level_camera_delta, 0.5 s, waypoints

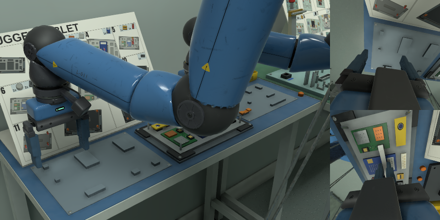R 81 449 842, 1 100 0, -63 1 77, 11. L -214 420 640, 0 100 0, 78 0 63, 94. Base. Camera 487, 0 45 89, 100 0 0

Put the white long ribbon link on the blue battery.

R501507500500500500490 L500500500 B500500500
